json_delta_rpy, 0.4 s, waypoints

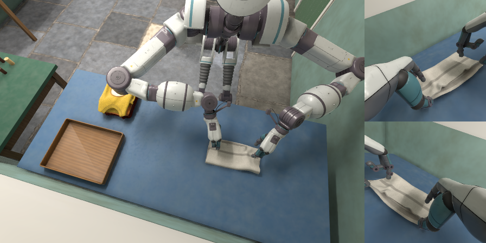R 626 -5 57, 13 22 -97, 99 6 14, 33, tips 21 22 153, 22 95 155, 9 55 93. L 651 206 56, 7 -24 -97, -94 31 -14, 34, tips 21 -21 154, 22 -95 155, 9 -55 93. Base. Camera 952 -145 1053, -39 -6 -92, -11 99 -2

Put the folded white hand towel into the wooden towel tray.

{"right": {"position": {"x": -2.4, "y": 0.6, "z": -29.9}, "rotation": {"roll": -0.1, "pitch": 0.6, "yaw": 0.0}, "thumb": {"thumb_x": 0.2, "thumb_y": -0.3, "thumb_z": 0.0}, "index": {"index_x": 0.0, "index_y": 0.1, "index_z": 0.0}, "middle": {"middle_x": -0.3, "middle_y": -0.2, "middle_z": 0.6}}, "left": {"position": {"x": -2.8, "y": 0.6, "z": -28.8}, "rotation": {"roll": -0.1, "pitch": 0.6, "yaw": 0.0}, "thumb": {"thumb_x": 0.2, "thumb_y": 0.0, "thumb_z": 0.1}, "index": {"index_x": 0.0, "index_y": -0.1, "index_z": 0.0}, "middle": {"middle_x": 0.0, "middle_y": 0.0, "middle_z": -0.3}}, "base": {"forward": 0.1, "left": 0.0, "turn_left": 0.0}}
